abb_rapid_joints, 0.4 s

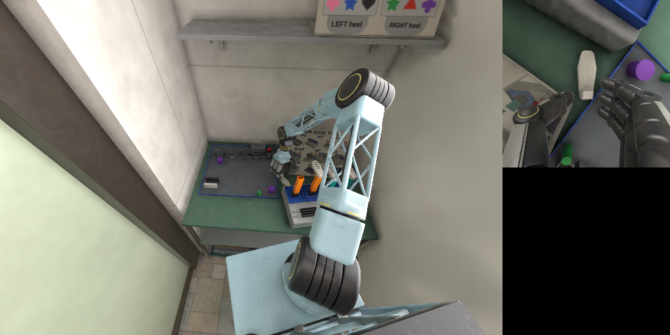R joints 36 58 30 99 -36 47 -95, 657 -158 54, -22 5 -97, -30 95 12, 44, tips 0 -34 176, 30 33 178, 0 33 178, -30 33 178. Torso joints 607. Base. Camera 15 187 953, 62 -14 -77, -22 -98 0
MoveAbsJ [36.2,58.0,29.5,98.9,-35.9,47.1,-95.1], vmax, fine, tool0;
g_MoveTo 43.6;
Set_thumb [0.0,-34.2,175.9];
Set_index [30.3,32.7,178.1];
Set_middle [0.0,32.7,178.4];
Set_ring [-30.3,33.0,178.4];
Set_torso [606.9];
Set_base [0.0,0.0,0.0];

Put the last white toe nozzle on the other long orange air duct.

MoveAbsJ [35.9,58.7,29.0,99.1,-36.3,46.1,-94.8], vmax, fine, tool0;
g_MoveTo 43.5;
Set_thumb [0.0,-34.7,176.0];
Set_index [30.3,32.4,178.6];
Set_middle [0.0,32.6,178.5];
Set_ring [-30.3,32.9,178.5];
Set_base [-0.1,-0.1,0.0];
